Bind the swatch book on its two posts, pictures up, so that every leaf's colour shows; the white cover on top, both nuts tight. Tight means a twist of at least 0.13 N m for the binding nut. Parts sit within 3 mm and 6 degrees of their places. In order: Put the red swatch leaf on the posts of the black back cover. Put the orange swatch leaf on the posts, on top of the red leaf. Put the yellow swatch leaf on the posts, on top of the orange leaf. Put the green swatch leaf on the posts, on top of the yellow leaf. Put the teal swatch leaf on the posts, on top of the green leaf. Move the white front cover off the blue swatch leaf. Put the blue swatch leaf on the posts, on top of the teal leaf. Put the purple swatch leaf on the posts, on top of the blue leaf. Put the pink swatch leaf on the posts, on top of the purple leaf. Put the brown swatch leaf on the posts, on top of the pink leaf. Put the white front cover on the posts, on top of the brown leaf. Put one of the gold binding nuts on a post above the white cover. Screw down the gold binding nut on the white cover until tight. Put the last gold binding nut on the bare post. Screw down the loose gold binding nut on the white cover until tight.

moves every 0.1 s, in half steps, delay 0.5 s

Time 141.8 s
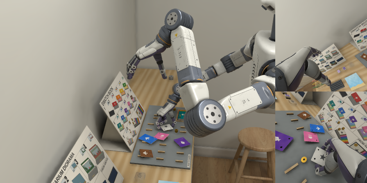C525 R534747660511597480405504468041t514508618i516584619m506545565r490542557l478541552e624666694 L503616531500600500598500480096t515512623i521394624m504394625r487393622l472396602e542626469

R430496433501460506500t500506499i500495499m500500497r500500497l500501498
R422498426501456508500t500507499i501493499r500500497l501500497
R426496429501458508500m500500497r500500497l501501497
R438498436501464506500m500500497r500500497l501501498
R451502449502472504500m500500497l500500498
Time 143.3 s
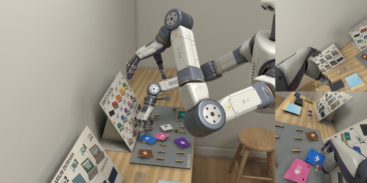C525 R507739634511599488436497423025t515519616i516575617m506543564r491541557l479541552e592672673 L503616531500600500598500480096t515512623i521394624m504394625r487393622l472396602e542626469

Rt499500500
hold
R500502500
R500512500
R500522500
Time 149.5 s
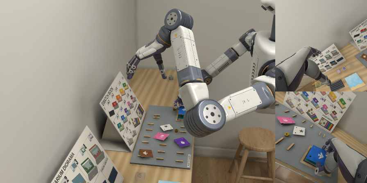C525 R562739693497599484402501519033t516514611i516579610m506545563r490542556l478542551e651640705 L503616531500600500598500480096t515512623i521394624m504394625r487393622l472396602e542626469

R500506502
R500508502498500502500
R500506502
R500504502
R500504500
R500504500
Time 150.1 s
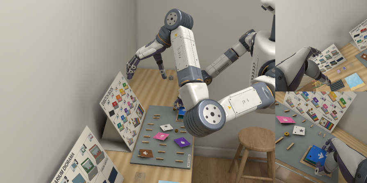C525 R562740693497598483402500519033t516514611i516579610m506545563r490542556l478542551e650640705 L503616531500600500598500480096t515512623i521394624m504394625r487393622l472396602e542626469

R500504500
R500504500
hold
R500504500
R502504500
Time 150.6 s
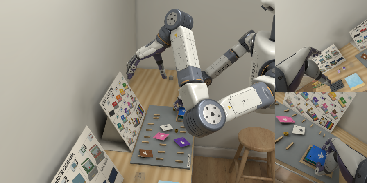C525 R562741693496598483402500518033t516514611i516579610m506545563r490542556l478542551e650641705 L503616531500600500598500480096t515512623i521394624m504394625r487393622l472396602e542626469

hold
R502502500
R500504500
hold
R498504500
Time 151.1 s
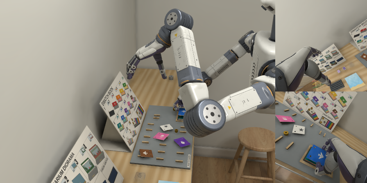C525 R562742693496598483402500519033t516514611i516579610m506545563r490542556l478542551e650642705 L503616531500600500598500480096t515512623i521394624m504394625r487393622l472396602e542626469

hold
hold
hold
R500496498508500497500
R500492496517500494500
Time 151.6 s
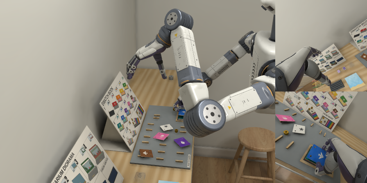C525 R562743693496598483402500519033t516514611i516579610m506545563r490542556l478542551e650643705 L503616531500600500598500480096t515512623i521394624m504394625r487393622l472396602e542626469

R498490496521502494500
R498490496521502494500
R498492498516500496500
R500494500512500497500t502507499i500494499
R500500502
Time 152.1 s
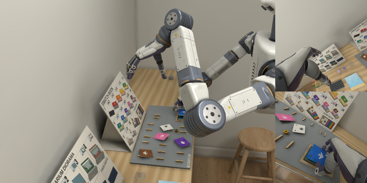C525 R562742693499599488402501518033t516514611i516579610m506545563r490542556l478542551e651644704 L503616531500600500598500480096t515512623i521394624m504394625r487393622l472396602e542626469

hold
R500504498
R500504498
Rt499506499
R500504500
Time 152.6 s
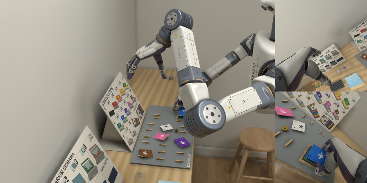C525 R562741693502600500402502520033t517514611i516579610m506545563r490542556l478542551e652646703 L503616531500600500598500480096t515512623i521394624m504394625r487393622l472396602e542626469

hold
R500504500
R502504500
R502504500
R500504500
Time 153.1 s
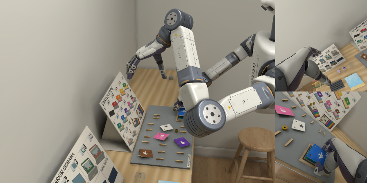C525 R562741693502600500402502519033t517515611i515579611m506545563r490542556l478542551e652647703 L503616531500600500598500480096t515512623i521394624m504394625r487393622l472396602e542626469

R498504500
R498504500
hold
hold
hold
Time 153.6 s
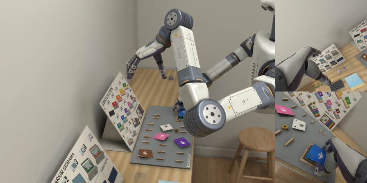C525 R562742693502600500402502519032t517515611i515579611m506545563r490542556l478542551e652647703 L503616531500600500598500480096t515512623i521394624m504394625r487393622l472396602e542626469

R500506500500498500500
R500512500498498502500
R500516502496496502500
R500516502
R500512502498498502500t499506498i501493498
R500508500t499505499i501495499
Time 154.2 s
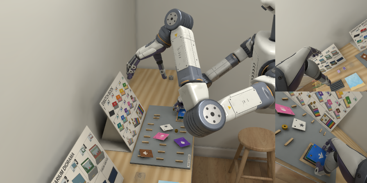C525 R562743693502600500402502519032t516515611i515579611m506545563r490542556l478542551e652648703 L503616531500600500598500480096t515512623i521394624m504394625r487393622l472396602e542626469

R500504500t500502500i500498500
Rt501498504i500503504m500500501r500500501
Rt500495507i500503506
Ri500506507l500500501
Rm500499503r500499503l500499503
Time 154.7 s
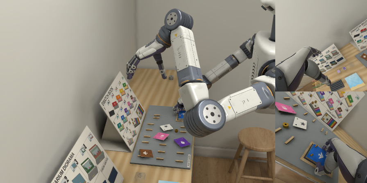C525 R562746693500600498401501517033t516514610i515579610m506545563r490542556l478542551e652650702 L503616531500600500598500480096t515512623i521394624m504394625r487393622l472396602e542626469

Rt500498501m500499503r500499502l500499501
Rm500499505r500500503l501498504
R500498500t499498500m500500506r500500504l500499503
R500490500i500501500m500500506l500500503
R500478500m500500505r500500503l500500503
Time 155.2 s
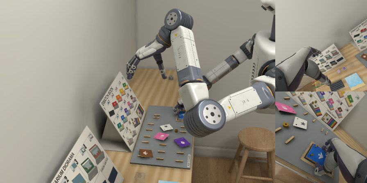C525 R562747693500600498401501517039t516510617i515584617m506545564r490543557l478542552e652650702 L503616531500600500598500480096t515512623i521394624m504394625r487393622l472396602e542626469

R498458496500498500500
R497446486498496500500t500501498i500499498r500499503l501499503
R493450465498490500500t500504500i500496500l501499501
R491468443496486498500t500501498i500499498r500499502l501499501
R486484416496480498500
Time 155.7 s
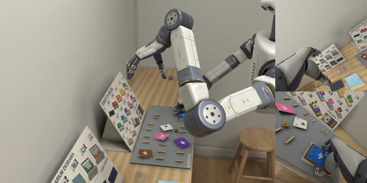C525 R562746693500600498401501517041t515508617i515585618m506544572r490542562l478540556e652649703 L503616531500600500598500480096t515512623i521394624m504394625r487393622l472396602e542626469

R482494396494474497500
R479500384494470499500
R481502380494470499500
R482502374492470499500
R480500372492470499500
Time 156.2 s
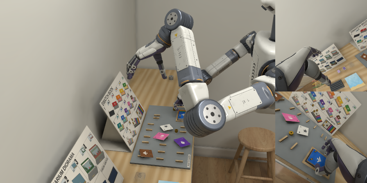C525 R560735685501600496400501510038t515510616i515583617m506544574r490541566l479539559e651644704 L503616531500600500598500480096t515512623i521394624m504394625r487393622l472396602e542626469

R477500377492470499500
R479500384492472499500
R481500398494476499500
R484502414494480499500e458538474
R486508434496484502500
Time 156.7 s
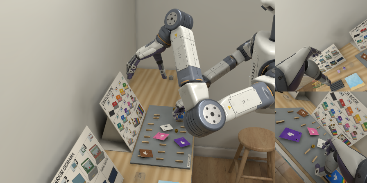C525 R556735655504600492401502485040t515509615i515584616m506544574r490540566l479539559e645658700 L503616531500600500598500480096t515512623i521394624m504394625r487393622l472396602e542626469

R491514451496488502500
R495518467498492500500
R498518482
R499516492500498500500
R500510496
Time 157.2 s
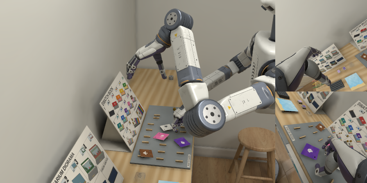C525 R552736630506599487407502464040t515509615i515584616m506544574r490540566l479539559e635670693 L503616531500600500598500480096t515512623i521394624m504394625r487393622l472396602e542626469

hold
hold
hold
R502510500
R502520500
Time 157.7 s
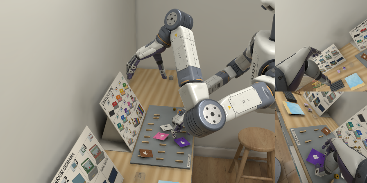C525 R551740623507599487409501459040t515509615i515584616m506544574r490540566l479539559e633673690 L503616531500600500598500480096t515512623i521394624m504394625r487393622l472396602e542626469

R500528498
R498530500498500502500
R498528498
R500526500500500500500
R500518500
R500512500
